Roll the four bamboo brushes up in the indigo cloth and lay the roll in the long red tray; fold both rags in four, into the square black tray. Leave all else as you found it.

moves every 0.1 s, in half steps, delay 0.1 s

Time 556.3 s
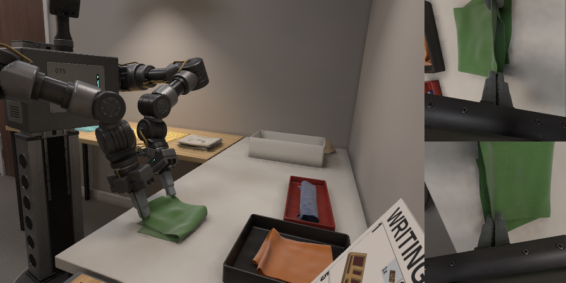C512 R459588424534594500588468464002e386500395 L472585450537580453444559558002e480495523

R497508501497502512500
R497516501493504524500
R497516501491504527500
R497514501491504527514
R495512501499502529507
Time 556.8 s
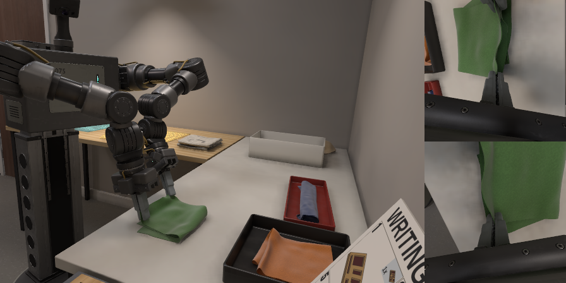C512 R458592424517598495591482463002e396499404 L472585450537580453444559558002e480495523

R493508500507500530515
R490504501511500525500
R491500504508500519515
R489500507503500511500
R490502505501500503507
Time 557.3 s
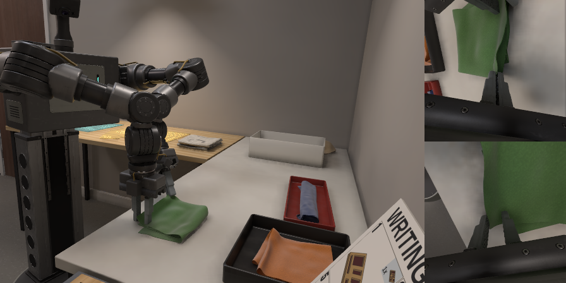C512 R456593424498600500593502462027e403500412 L472585450537580454445559558002e480495523

R491504504497500493500
R492506502495500485500e475494471 L500500500
R495506501492500479500
R497506501490500478500
R499506502495500485500
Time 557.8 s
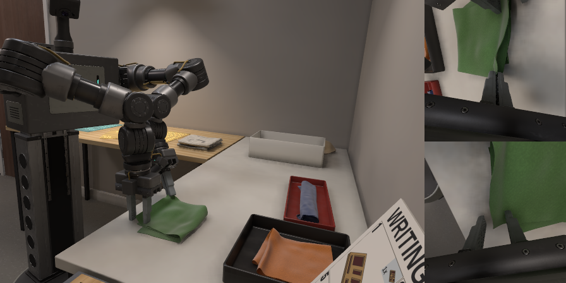C512 R454593425509600495592490462034e397499405 L472585451537580453445559558002e480495524

R499506502499500495497
R500506500499500497500
R503506499499500497494
R505506499
R509506496499500495495
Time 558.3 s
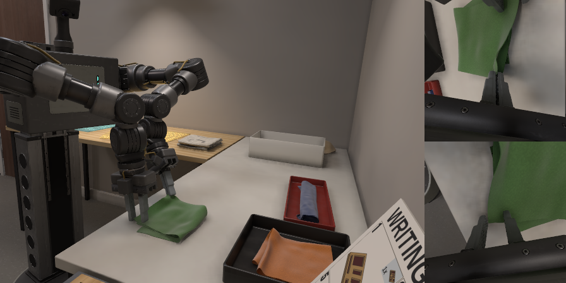C512 R454593426514599494592485463029e396499404 L471585451537580453445560558002e480496523

R510506495497500493500
R508506495497500493495
R508506495496500491500
R507506497496500491496
R508506495496500491500
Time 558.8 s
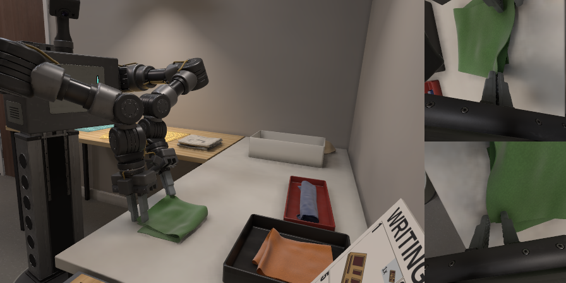C512 R455593425518598492591480463017e395499403 L471585451537580453445560558002e480496523

R509506496496500488495
R510506495494502487500
R507506497494500487496
R509506496494500482500
R509506496492500481497
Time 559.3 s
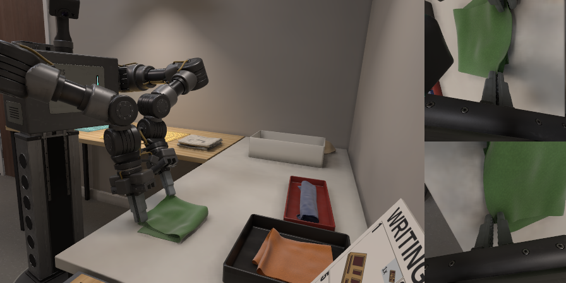C512 R456593424528595488588470464009e392500400 L471585451537580453445560558002e480496523

R509506496
R507504497499500495504
R507504497499500497495
hold
hold
